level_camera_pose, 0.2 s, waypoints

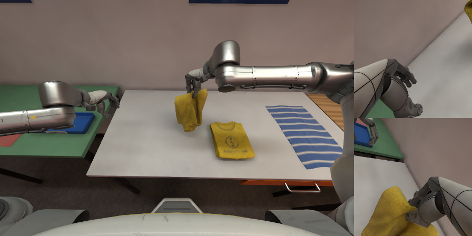R 72 374 460, 0 100 0, -62 -1 78, 0, tips 16 38 135, 26 54 136, 8 55 137, -12 52 131. L -320 438 411, 2 100 8, -26 9 -96, 49, tips 13 -18 134, 25 -83 135, 7 -84 135, -11 -84 132. Base. Head 0 50. Camera 1461, 0 77 64, 100 0 0
R518594365500600500438499578000t500500500i500500500m500500500r500500500 L420610353502600508474509404049t500500500i500500500m500500500r500500500 B500500500 E500500

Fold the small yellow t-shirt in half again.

R520593364500600500456500590000t504532486i495484493m498487493r500501501 L420609353502600508474509404049i500501500
